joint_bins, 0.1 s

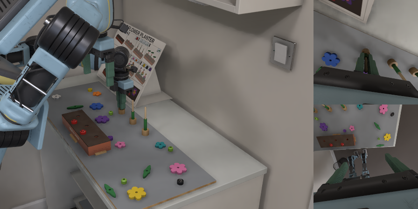R joints 15 141 48 114 -38 86 -129, 375 -214 336, 0 0 -100, 0 -100 0, 110. L joints 121 5 -98 47 96 -84 42, 653 67 46, 0 0 -100, 0 -100 0, 11. Torso joints 354. Base. Camera -214 -1161 784, 59 68 -44, 76 -65 1

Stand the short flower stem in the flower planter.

128 128 128 128 128 128 128 255 129 128 128 128 128 127 128 0 128 128 128 128
